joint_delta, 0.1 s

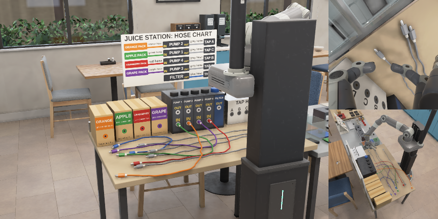R joints 60 75 31 78 -57 49 -173, 533 -372 871, -2 7 -100, -84 55 6, 35, tips 0 -30 158, 30 125 157, 0 28 160, -30 124 157. Torso joints 980. Base. Camera -1181 764 1508, 92 -28 -29, -30 -96 -2

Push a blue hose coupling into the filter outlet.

R521538541480428524506499t500500500i500501499m500500500r500501499 T499 B500500500
